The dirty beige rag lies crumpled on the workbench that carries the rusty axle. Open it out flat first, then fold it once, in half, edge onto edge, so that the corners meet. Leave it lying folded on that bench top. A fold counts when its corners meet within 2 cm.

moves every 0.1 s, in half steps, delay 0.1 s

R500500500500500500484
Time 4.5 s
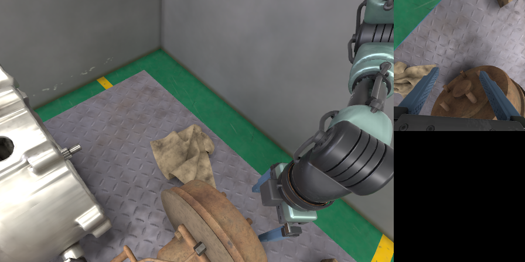C557 R545611276500600500500500400080e588550338

R498490513
R497476537500500500472
R490466558
R479458570500500500491
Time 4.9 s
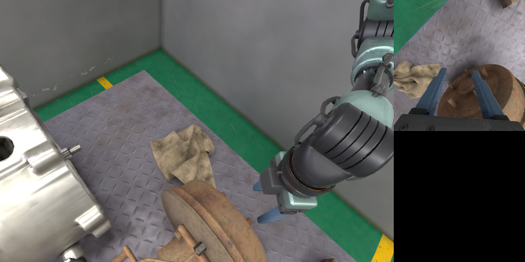C557 R544607284500600500500500400047e592549342

R464456575
R452460576503500499494
R445462574
R443462575502500501494
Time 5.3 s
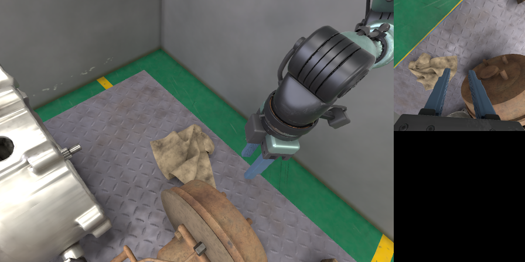C557 R534597300500600500500500400035e593548345

R443462575
R441462574500500500493
R447466565e480508455
R458474551e496492416
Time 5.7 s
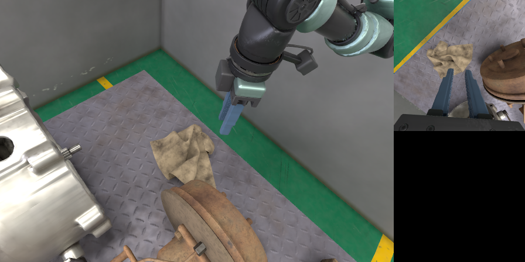C557 R521589316500600499500499400022e588550340

R465478544503500499500e494482397
R470482538e484482405
R476486529e478486425
R485492519e482492454
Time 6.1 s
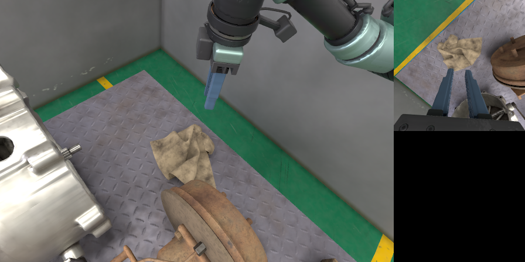C557 R515585324500600500500500400022e585547320

R493496507e492496483
hold
hold
hold
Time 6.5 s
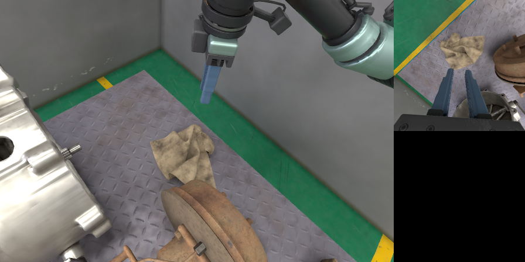C557 R514584325500600500500500400022e584547318

hold
R491522503500496500500e499492483
R480544508500490500500e493494478
R470562509500488500500e483506496
R463574509500486500500e478516512
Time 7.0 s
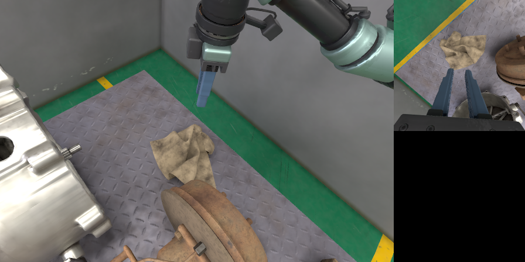C557 R511591326500600500505500400022e582546316

R461580512499484502500e474518517
R459582511499482502500e472520520
R459582511502482501500e468522522
R459582511502484501500
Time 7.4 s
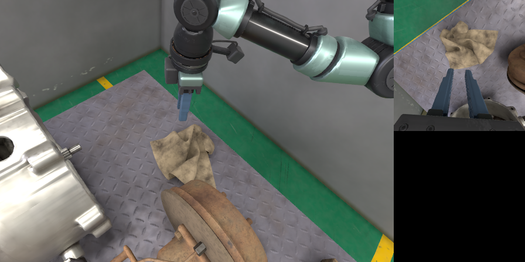C557 R502609329501600500518500402022e575551320

R459582511499484502500
R462580510499484502500
R463576509499484502500
R466568508499486502500
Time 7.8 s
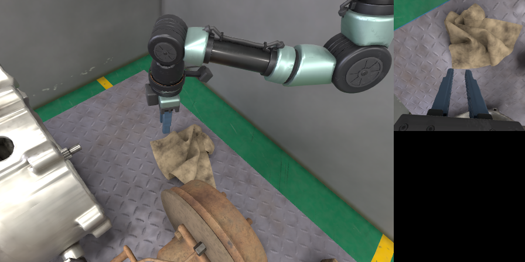C557 R493628331501600500530500405022e566556328

R476548508499490502500
R485530504499492502500
R492514502
hold
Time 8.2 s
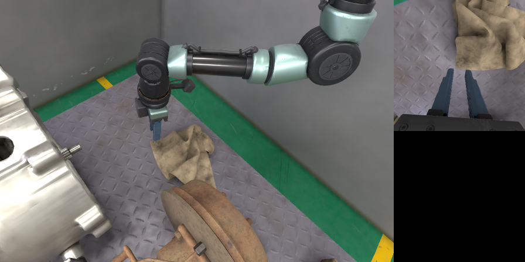C557 R488637333500600500537500407022e562558332

hold
R500514500
R498530499
R497538501503500499500
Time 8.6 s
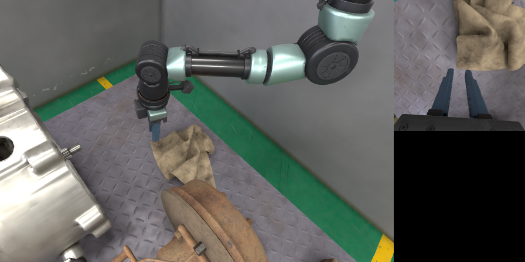C557 R488640332500600500537500407022e561558332

R496540502
R497534501
R498524499
R500512500
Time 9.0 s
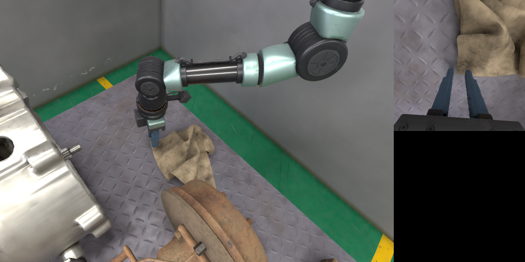C557 R488648333500600501537501407022e558559335

hold
hold
hold
R500502500
R500506500497502501500
